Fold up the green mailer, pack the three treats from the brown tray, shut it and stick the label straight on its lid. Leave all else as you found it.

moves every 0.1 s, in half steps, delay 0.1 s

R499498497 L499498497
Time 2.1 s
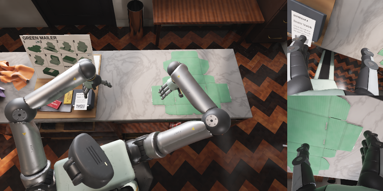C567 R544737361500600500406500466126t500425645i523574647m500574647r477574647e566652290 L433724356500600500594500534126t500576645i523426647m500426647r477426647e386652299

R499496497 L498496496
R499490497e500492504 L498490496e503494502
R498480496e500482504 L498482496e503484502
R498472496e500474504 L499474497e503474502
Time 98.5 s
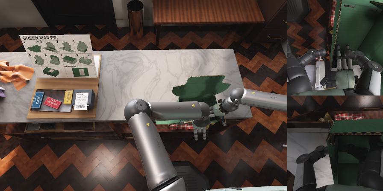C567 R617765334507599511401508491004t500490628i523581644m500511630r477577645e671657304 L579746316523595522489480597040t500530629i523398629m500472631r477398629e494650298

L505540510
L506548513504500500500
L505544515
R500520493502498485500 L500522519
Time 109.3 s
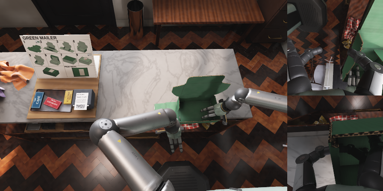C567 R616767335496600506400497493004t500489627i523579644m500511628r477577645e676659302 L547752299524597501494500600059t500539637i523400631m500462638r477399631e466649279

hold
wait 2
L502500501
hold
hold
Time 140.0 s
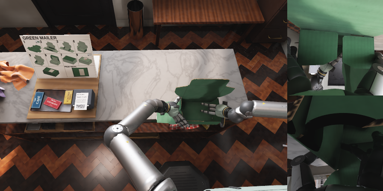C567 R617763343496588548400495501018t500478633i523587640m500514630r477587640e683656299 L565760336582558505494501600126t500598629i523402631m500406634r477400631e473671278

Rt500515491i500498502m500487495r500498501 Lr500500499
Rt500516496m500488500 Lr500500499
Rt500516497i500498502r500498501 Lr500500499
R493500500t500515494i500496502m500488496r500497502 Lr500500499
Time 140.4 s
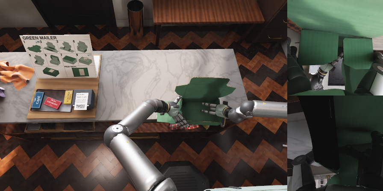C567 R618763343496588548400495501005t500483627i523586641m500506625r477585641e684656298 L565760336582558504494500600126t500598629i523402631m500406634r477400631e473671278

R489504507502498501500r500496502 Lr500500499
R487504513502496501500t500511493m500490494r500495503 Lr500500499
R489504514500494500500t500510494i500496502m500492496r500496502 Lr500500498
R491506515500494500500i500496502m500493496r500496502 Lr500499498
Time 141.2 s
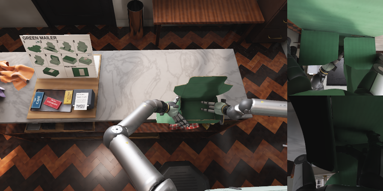C567 R616765347494588548400496496004t500485628i523579645m500507627r477578645e682657299 L565760336581558506492501600126t500600627i523402631m500406634r477401632e473672278

Rm500495498 Lr500497496
Rt500507498 Lr500497496
hold
Lt500493505
hold
Lr500497496
hold
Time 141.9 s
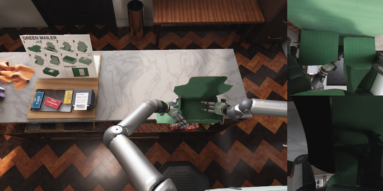C567 R616765348494588548400496496004t500485628i523579644m500507627r477578645e682657299 L565761336581558506492501600126t500599627i523402631m500406634r477400631e473672278

Rt500506498
Rt500503499m500498499 Lr500498497
Rt500499500i500501500m500499500 Lr500498497
Ri500501500m500501500
Ri500499500
Ri500499500
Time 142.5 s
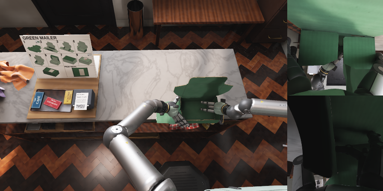C567 R616765348494588548400495496007t500483628i523580644m500508627r477578645e682657299 L565761336581558506492501600126t500599628i523402631m500406634r477399631e473672278

hold
R497502501
Rt500502500
hold
Rt500503500i500499501
hold
Rm500499500
Rt500504499i500498501
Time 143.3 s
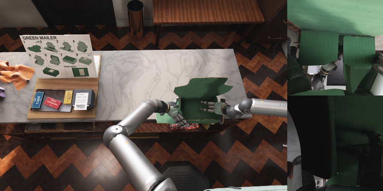C567 R616765348494588548400495496009t500483629i523580644m500509628r477578645e682657299 L565760336581558506492501600126t500598628i523402631m500406634r477399631e473672278

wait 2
R497500498504500500500t500504499
R498496496509502501500m500498500
R498492492513502501500i500498501e500500500
R500490488516500500500
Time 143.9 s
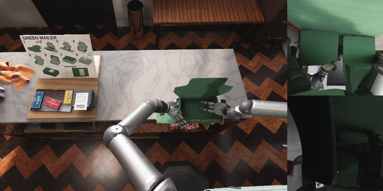C567 R616765347493585553400495496008t500483629i523579645m500509628r477578645e683657299 L565760336582558506492501600126t500598628i523402631m500406634r477399631e473672278

R501490491512500500500t500505498i500498501m500498499
Ri500499500
Ri500500499m500498498
Rt500505498i500508496m500501501r500506497
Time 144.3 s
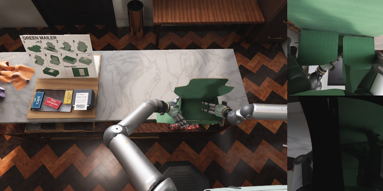C567 R617764346493582557400495496008t500483629i523578645m500509629r477578645e684657298 L565760336582558506493500600126t500598628i523402631m500406634r477399630e473672278

Rt500507497i500523486m500495498r500522486
Rt500511494i500516491m500488494r500516490
Rt500513492i500504498m500483489r500505497
Ri500493504m500485490r500493504
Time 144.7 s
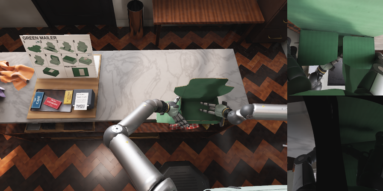C567 R617764346494582557400495496004t500485629i523595635m500507628r477594636e684657298 L565760336582558505493500600126t500598628i523402631m500406634r477399630e473672278

Rt500514492i500493504m500484490r500493504
R495496497i500493504r500493504
Ri500494504r500494503
Ri500494503r500495503
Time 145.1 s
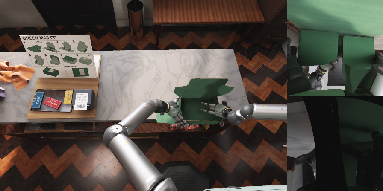C567 R617764346494582557400495496004t500485629i523586640m500507629r477586641e684657298 L565760336582558505493500600126t500598628i523402631m500406634r477399630e473672278

R494498499504500500500i500494503r500495503
R494498499510500499500i500494503r500496503
R495498497513500498500r500496502
R495498497514500499500
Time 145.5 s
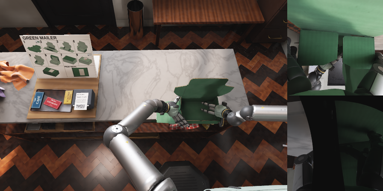C567 R617764346494580560400496496004t500485629i523580644m500507629r477581644e684657298 L565760336582558506493500600126t500598628i523402631m500406634r477399630e473672278

R497500498512500500500
R497506498
R496510500
R497514501 Lt500497503r500499498
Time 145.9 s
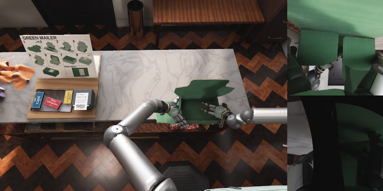C567 R617764346494576564400495496004t500485629i523581644m500507629r477578645e684658298 L565760336582558506493500600126t500597629i523402631m500406634r477399630e473672278

R497516501
hold
hold
R497506501505502499500
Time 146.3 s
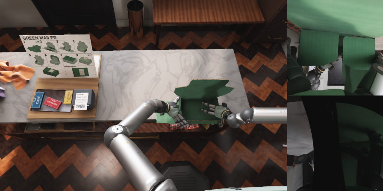C567 R617764347493577563400495496004t500485629i523581644m500507629r477578645e684658298 L565761336582558505493500600126t500598629i523402631m500406634r477399630e473672278

R498500503504500500500t500512493m500486491
R497498512504496500500 L502500497503496499500
R495498525504490500500e496496502 L502500497503490499500r500499498
R494498529504488500500t500511493m500487491e501502498 L502500497502488501500r500499498
